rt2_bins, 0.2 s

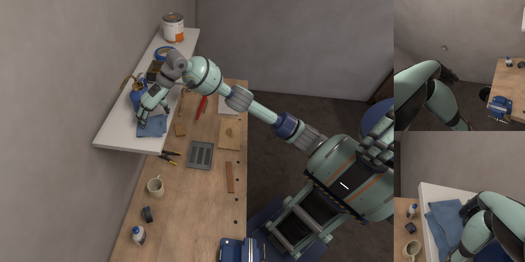R 585 -557 572, 3 -11 -99, 100 6 2, 84, tips 15 -9 124, 21 99 126, 4 82 125, -10 31 87. L 313 -32 790, 0 0 -100, -100 0 0, 96, tips 15 12 123, 21 -106 124, 4 -106 125, -13 -107 122. Camera 784 -28 1144, -38 -52 -76, -81 59 0

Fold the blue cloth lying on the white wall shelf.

0 128 128 132 128 128 128 32 128 128 128 128 128 128 128 128 128 128 128 128 128 128 128 128 128 128 0 128 128 128 128 128 128 128 128 128 128 128 128
